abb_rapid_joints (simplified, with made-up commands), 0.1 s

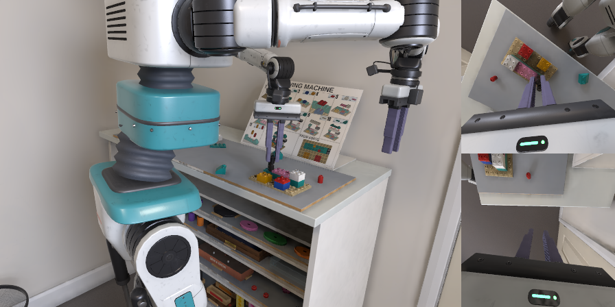R joints 95 33 -102 68 -82 83 -65, 576 -242 153, -1 0 -100, 99 17 0, 26. L joints 86 12 -103 102 -96 78 -30, 368 -8 79, 0 0 -100, -86 52 0, 14. Torso joints 403. Base. Camera -243 -771 395, 50 81 -30, 86 -51 5
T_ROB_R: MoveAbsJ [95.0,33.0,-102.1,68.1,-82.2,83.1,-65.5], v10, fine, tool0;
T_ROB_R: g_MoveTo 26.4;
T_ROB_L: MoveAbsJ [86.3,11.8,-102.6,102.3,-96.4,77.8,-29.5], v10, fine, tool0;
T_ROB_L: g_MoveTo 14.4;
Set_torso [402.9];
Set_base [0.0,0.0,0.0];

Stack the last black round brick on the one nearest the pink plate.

T_ROB_L: MoveAbsJ [86.1,11.8,-102.7,102.1,-96.6,77.6,-29.6], v20, fine, tool0;
T_ROB_L: g_MoveTo 0.4;
